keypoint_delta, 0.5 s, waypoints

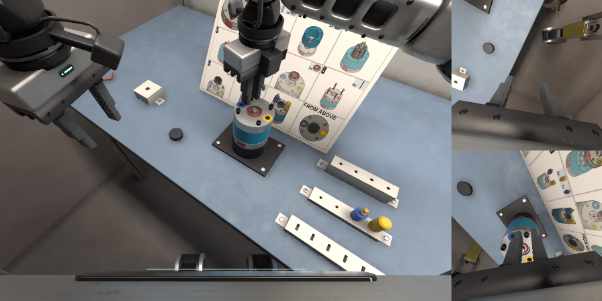R 54 298 332, 1 100 1, 79 -1 62, 17. L -199 247 204, 0 100 0, -36 0 -93, 50. Base. Head 0 57. Camera 441, 0 84 54, 100 0 0

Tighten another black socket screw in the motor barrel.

R501500499516500488479500513 L500500500 B500500500 E500500
